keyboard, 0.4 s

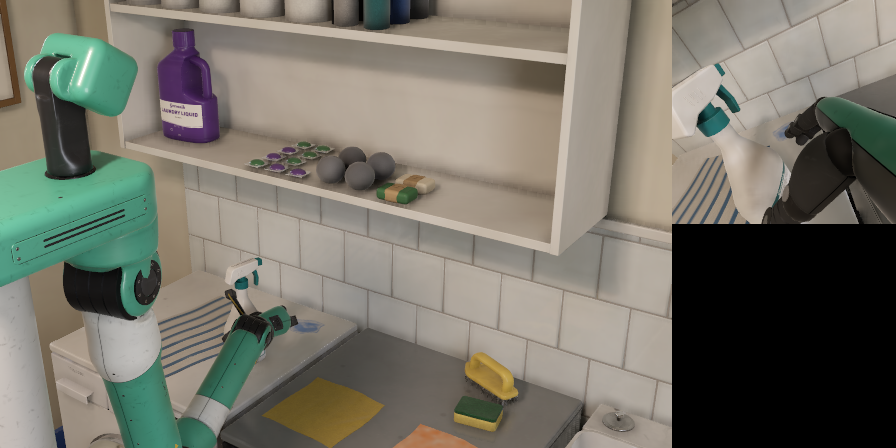R -208 1007 1804, -48 58 66, 81 0 58, 119, tips 21 -14 152, 30 130 154, 6 130 154. Camera 1124, -1 38 93, 100 1 0

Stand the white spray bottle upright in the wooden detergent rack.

> a23 f18 w33
